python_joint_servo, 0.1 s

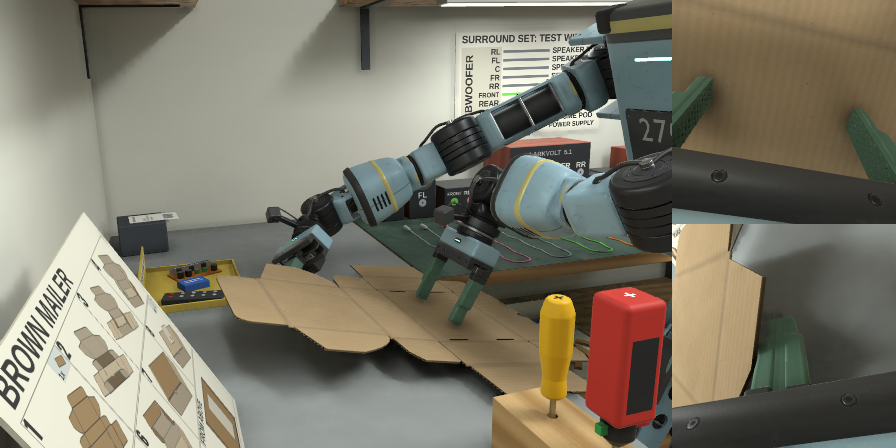R joints 79 16 -66 11 -34 55 -68, 717 -226 864, 54 74 -40, 52 -67 -52, 0. L joints 80 -3 -92 82 33 -86 92, 478 -92 850, 50 2 -87, 5 -100 0, 110. Torso joints 478. Base. Camera 888 807 1230, -25 -94 -24, -96 26 -3
right.servo_j([1.379, 0.282, -1.158, 0.187, -0.590, 0.959, -1.179])
right.gripper.move(0.000)
left.servo_j([1.388, -0.046, -1.614, 1.438, 0.578, -1.498, 1.604])
left.gripper.move(0.110)
torso.move(0.478)
base.move(0.000, 0.000, 0.000)

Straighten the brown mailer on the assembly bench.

left.servo_j([1.374, -0.048, -1.622, 1.420, 0.565, -1.480, 1.603])
